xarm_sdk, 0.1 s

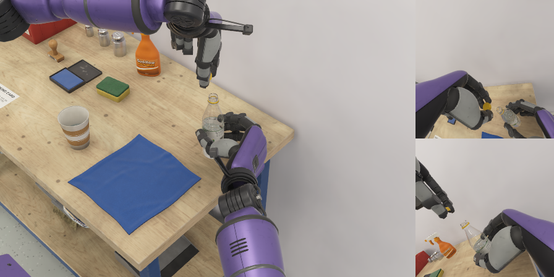R 859 -131 999, 16 94 -30, 99 -16 4, 51, tips 29 43 217, 36 122 219, 7 120 220, -22 117 212, -48 117 191. L 853 -106 1186, -4 1 -100, -81 -59 3, 18, tips 26 -59 217, 42 -105 219, 11 -103 219, -17 -75 98, -38 -73 89. Camera -6 -927 2129, 51 49 -71, 68 -73 -1
right.set_servo_cartesian([858.6, -130.8, 998.5, 172.8, -72.3, 87.9])
right.set_gripper_position(260)
right.move_thumb(28.8, 43.2, 217.5)
right.move_index(36.3, 121.6, 219.3)
right.move_middle(6.6, 120.1, 220.2)
right.move_ring(-21.6, 116.7, 212.5)
right.move_little(-47.7, 117.4, 191.3)
left.set_servo_cartesian([852.8, -106.2, 1186.0, 178.4, 1.6, -53.9])
left.set_gripper_position(93)
left.move_thumb(26.4, -59.5, 216.8)
left.move_index(41.9, -105.1, 219.1)
left.move_middle(11.2, -103.0, 218.7)
left.move_ring(-17.3, -75.3, 98.0)
left.move_little(-38.3, -72.7, 88.5)

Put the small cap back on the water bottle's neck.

right.set_servo_cartesian([861.7, -131.0, 996.6, 173.0, -72.2, 86.7])
right.set_gripper_position(185)
right.move_thumb(30.3, 85.8, 204.9)
right.move_index(35.8, 97.8, 213.2)
right.move_middle(7.3, 104.0, 215.0)
right.move_ring(-21.1, 111.9, 211.2)
right.move_little(-47.7, 117.3, 191.2)
left.set_servo_cartesian([858.3, -125.5, 1160.3, 179.9, 0.2, -51.4])
left.set_gripper_position(20)
left.move_thumb(31.0, -99.0, 201.8)
left.move_index(37.4, -81.8, 210.1)
left.move_middle(10.4, -86.5, 211.3)
left.move_ring(-17.5, -75.8, 97.7)
left.move_little(-37.2, -72.3, 89.2)
